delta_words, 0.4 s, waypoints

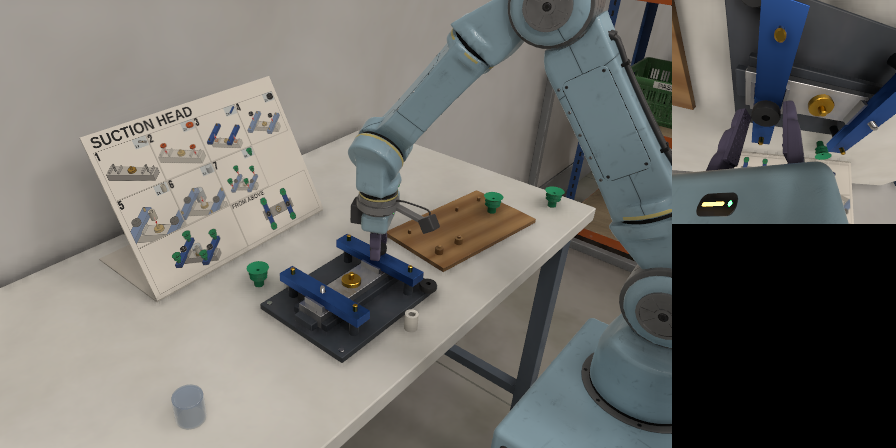R 68 597 870, 0 100 0, -29 0 -96, 40. Base. Camera 1535, 0 53 85, 100 0 0

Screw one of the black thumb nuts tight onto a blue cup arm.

R right 17 away 4 ccw 54 B500500500
